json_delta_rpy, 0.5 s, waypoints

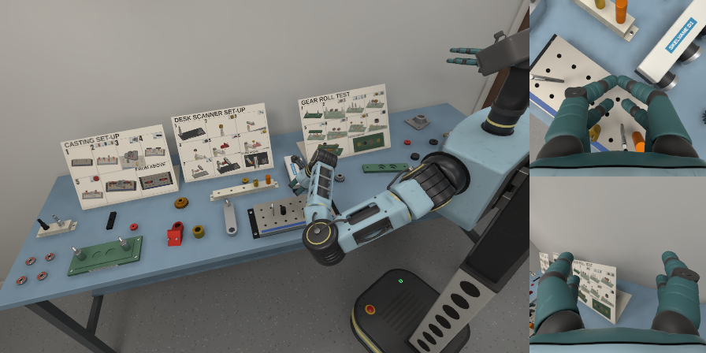R 394 -453 1268, 97 22 -7, 19 -94 -28, 112, tips 19 -66 131, 19 66 131, -19 66 131, -19 -66 131. L 489 287 947, 50 11 -86, 21 -98 0, 0, tips 19 6 131, 19 -7 131, -19 -13 130, -19 13 130. Base. Camera -128 801 1740, 63 -38 -67, -58 -81 -9

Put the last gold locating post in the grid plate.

{"right": {"position": {"x": 0.0, "y": 0.1, "z": 0.0}, "rotation": {"roll": 0.0, "pitch": -0.1, "yaw": 0.0}}, "left": {"position": {"x": -1.0, "y": -0.7, "z": -16.8}, "rotation": {"roll": -0.1, "pitch": 0.2, "yaw": -0.2}, "thumb": {"thumb_x": 0.0, "thumb_y": -2.5, "thumb_z": -1.1}, "index": {"index_x": 0.0, "index_y": 3.6, "index_z": -2.0}, "middle": {"middle_x": 0.0, "middle_y": -0.7, "middle_z": -0.5}, "ring": {"ring_x": 0.0, "ring_y": 0.4, "ring_z": -0.4}}}
